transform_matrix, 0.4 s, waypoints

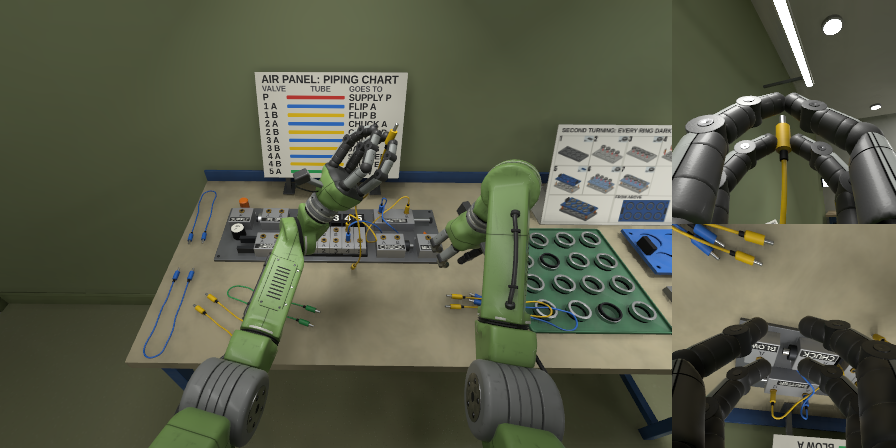R 576 -256 175, 25 7 -97, -26 97 1, 22, tips 19 -19 147, 18 19 147, -18 19 146, -18 -19 147. L 596 -73 453, 16 -60 78, -94 -33 -6, 0, tips 18 6 146, 18 -6 146, -18 -12 147, -18 12 147. Base. Head 0 46. Camera 115 -1 747, 70 0 -72, 0 -100 0
right matrix: -0.934 -0.257 0.247 0.576 -0.247 0.966 0.072 -0.256 -0.257 0.006 -0.966 0.175; gripper: 0.022; thumb: 0.019 -0.019 0.147; index: 0.018 0.019 0.147; middle: -0.018 0.019 0.146; ring: -0.018 -0.019 0.147
left matrix: -0.292 -0.943 0.160 0.596 0.730 -0.327 -0.600 -0.073 0.619 -0.059 0.784 0.453; gripper: 0.000; thumb: 0.018 0.006 0.146; index: 0.018 -0.006 0.146; middle: -0.018 -0.012 0.147; ring: -0.018 0.012 0.147
base: 0.000 0.000 0.000
head: 0.000 0.798

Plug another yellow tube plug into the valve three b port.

right matrix: -0.934 -0.257 0.247 0.576 -0.247 0.966 0.071 -0.256 -0.257 0.006 -0.966 0.175; middle: -0.018 0.019 0.147
left matrix: -0.291 -0.943 0.161 0.597 0.735 -0.328 -0.594 -0.072 0.613 -0.055 0.788 0.455; thumb: 0.018 0.004 0.145; index: 0.018 -0.001 0.144; middle: -0.018 -0.004 0.144; ring: -0.018 0.003 0.144
base: 0.001 0.000 0.000
head: 0.000 0.807
